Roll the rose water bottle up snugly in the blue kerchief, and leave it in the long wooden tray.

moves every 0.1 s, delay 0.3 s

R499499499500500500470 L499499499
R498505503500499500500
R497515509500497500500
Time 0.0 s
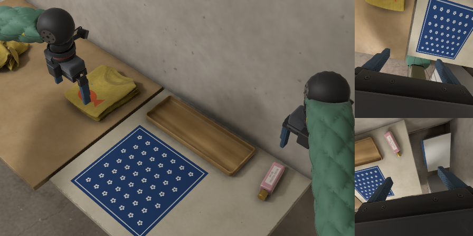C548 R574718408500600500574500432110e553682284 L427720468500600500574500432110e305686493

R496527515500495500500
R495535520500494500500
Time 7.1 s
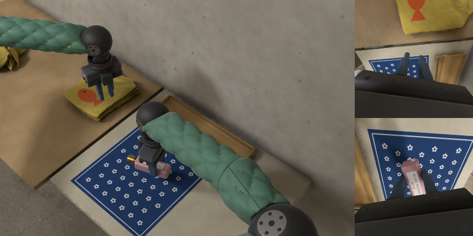C548 R482772440501600500454500411038e542677334 L443757499500600499586501551022e316693498

R492528500500509500500e498515520 L506512510501487500500
R498515499e500512512 L505508507501490500500
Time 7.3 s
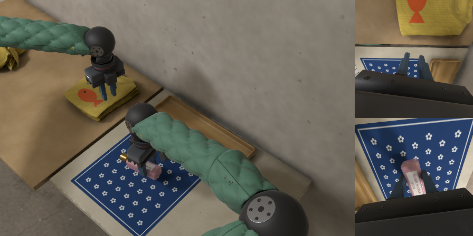C548 R474778442500600500440500420038e538676342 L444761503500600499577500564022e318694499

R499504498e501508506 L502503502
Re501506504
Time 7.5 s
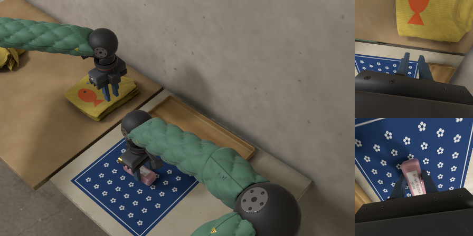C548 R472784442500600499434499425038e537677345 L446764505500600499572501570022e319695499

L499498499500500499500
L500498499
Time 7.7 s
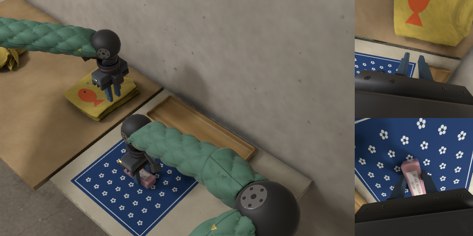C548 R472787442500600500433500425038e537679347 L447766506500600500567500574022e321695500

hold
hold
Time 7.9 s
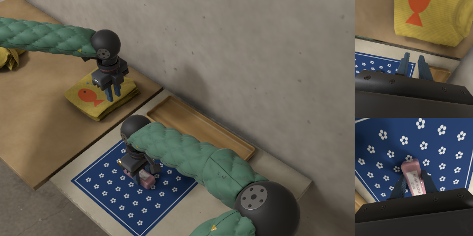C548 R472787442500600500433500425038e537679347 L446766506500600500567500574022e321695500

hold
R501499498 L501497497
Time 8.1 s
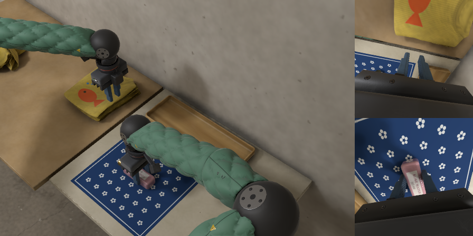C548 R472787442501600500434500425038e537679347 L446766506500600500567500574022e320696500

hold
L500497498
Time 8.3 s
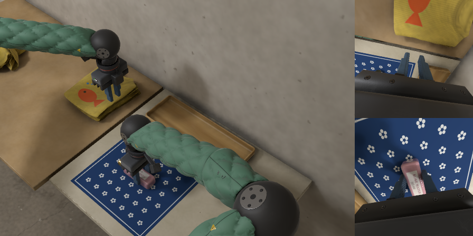C548 R472787442500600500434500425038e537679347 L447766506500600500567500574022e320696500

hold
hold
